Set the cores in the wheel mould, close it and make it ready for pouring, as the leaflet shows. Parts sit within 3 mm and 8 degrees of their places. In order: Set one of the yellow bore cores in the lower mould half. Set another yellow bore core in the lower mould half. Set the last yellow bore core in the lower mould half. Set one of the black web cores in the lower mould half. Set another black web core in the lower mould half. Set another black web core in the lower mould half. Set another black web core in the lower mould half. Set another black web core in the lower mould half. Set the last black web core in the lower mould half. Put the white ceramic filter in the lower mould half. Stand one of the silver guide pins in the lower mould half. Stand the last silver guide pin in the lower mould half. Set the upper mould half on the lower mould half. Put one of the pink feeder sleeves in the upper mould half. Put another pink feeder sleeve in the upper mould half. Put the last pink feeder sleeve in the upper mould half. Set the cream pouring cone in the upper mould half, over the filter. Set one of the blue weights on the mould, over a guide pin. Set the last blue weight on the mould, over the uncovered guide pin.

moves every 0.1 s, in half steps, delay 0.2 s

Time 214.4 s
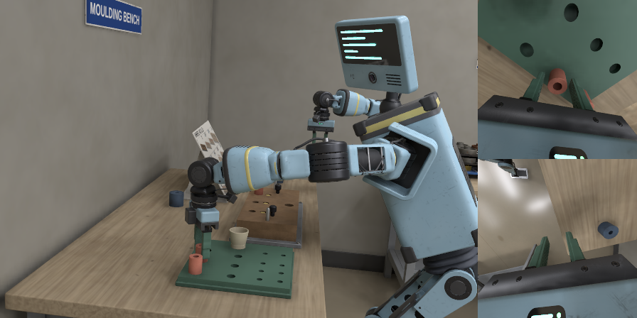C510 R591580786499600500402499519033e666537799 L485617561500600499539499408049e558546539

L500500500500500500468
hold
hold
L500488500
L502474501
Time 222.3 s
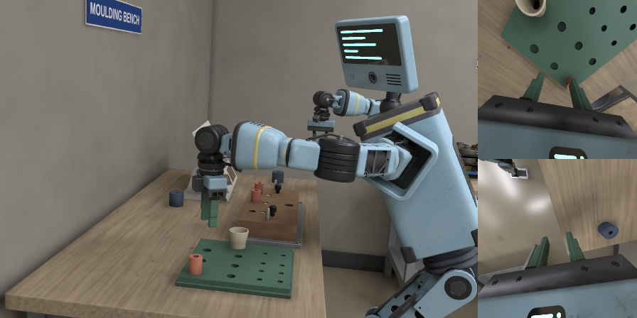C510 R591580786499600500402499519033e666537799 L488595557500600500539500408049e562544536

L483552449
L491548476
L498536493
L499518502
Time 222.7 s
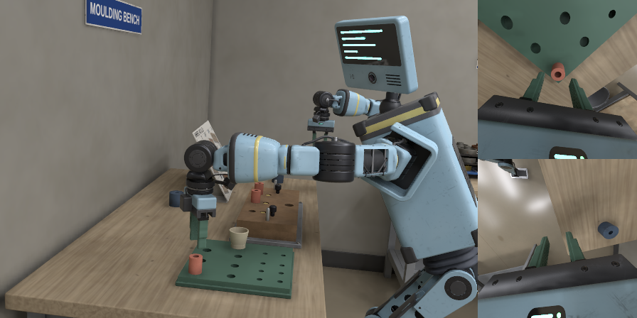C510 R591580786499600500402499519033e666537799 L484604542500600499540500408049e561545537

L499504502
hold
L500500500
hold
hold
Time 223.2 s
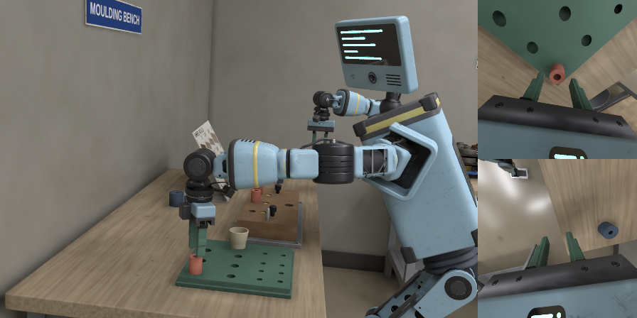C510 R591580786499600500402499519033e666537799 L483608542499600499539499408049e561546537

L500508500
L498518499
L498530499
L497536500
L500532500
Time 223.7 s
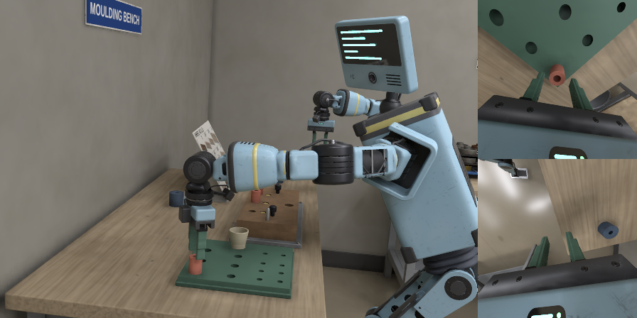C510 R591580786499600500402499519033e666537799 L483611542499600499539499408049e561547537

L500524500
hold
L500504500
hold
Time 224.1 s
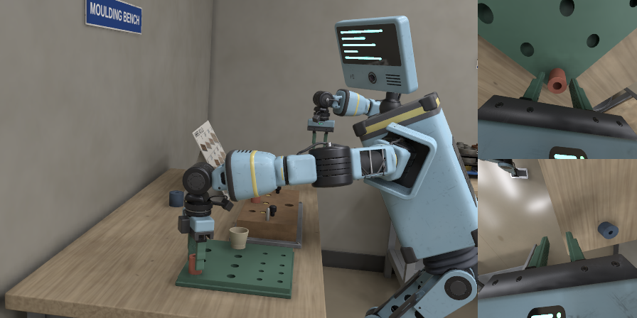C510 R591580786499600500402499519033e666537799 L483617542500600499539499408049e560548538

L500500500500500500460
L500500500500500500460
L500500500500500500460
L500500500500500500468
hold
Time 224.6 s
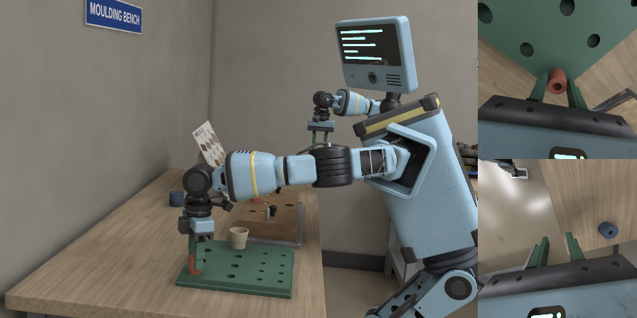C510 R591580786499600500402499519033e666537799 L483617542499600499539499408032e560549538

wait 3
L500488500
L502472501
L502450504
L504434511
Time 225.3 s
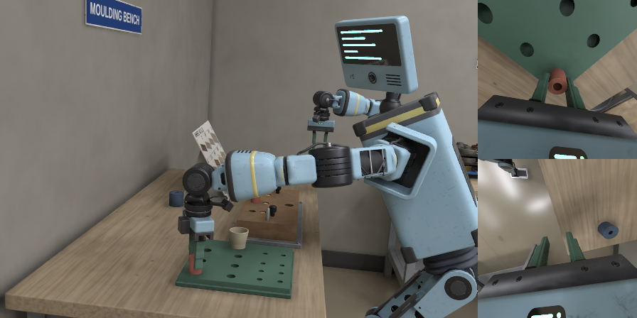C510 R591580786499600500402499519033e666537799 L483616542500600499539499408031e560548538

L510422533
L519422557
L528438579e507478498
L534464594
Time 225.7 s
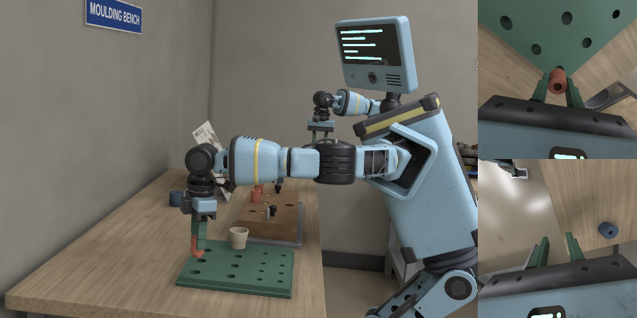C510 R591580786499600500402499519033e666537799 L484603546499600499540500408031e562546536

L537482604501500498500
L538496605
L537500606
L535502605501500498500
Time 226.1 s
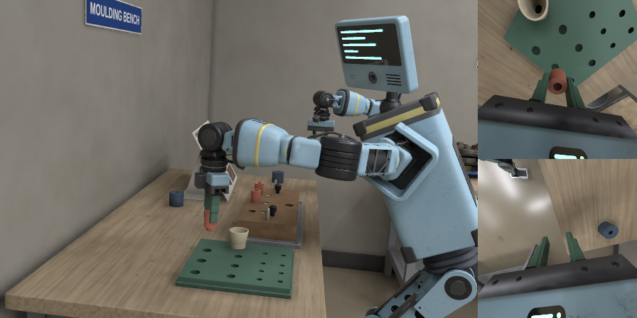C510 R591580786499600500402499519033e666537799 L491593565499600499540499408031e563543535

L535502605
L537500606e472480529
L538500605e472472534
L537500604
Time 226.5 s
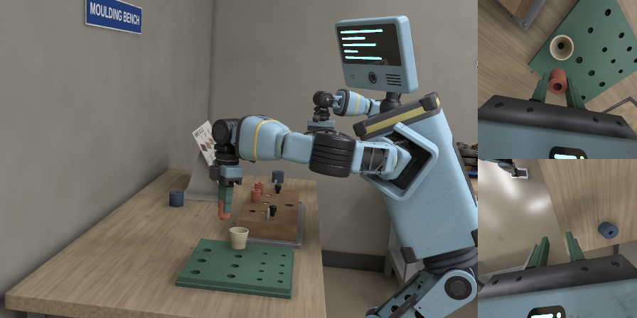C510 R591580786499600500402499519033e666537799 L499593587499600499540499408031e559541539

L537500604
L537500604
L537500606
L537502604e462476566
